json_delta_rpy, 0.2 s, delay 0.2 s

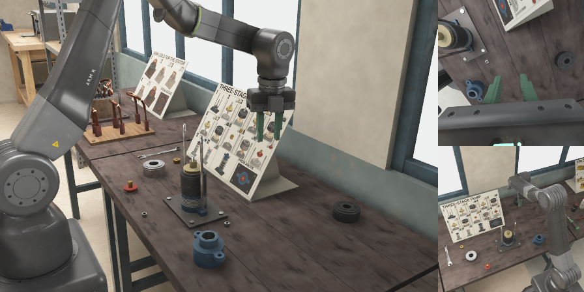R 635 9 247, 1 4 -100, 95 -31 0, 34. Base. Camera 32 -769 606, 47 80 -37, 86 -51 0

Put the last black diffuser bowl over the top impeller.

{"arm": {"position": {"x": 31.1, "y": -20.0, "z": -20.6}, "rotation": {"roll": -0.4, "pitch": 0.1, "yaw": -4.0}, "grip": 0.84}}
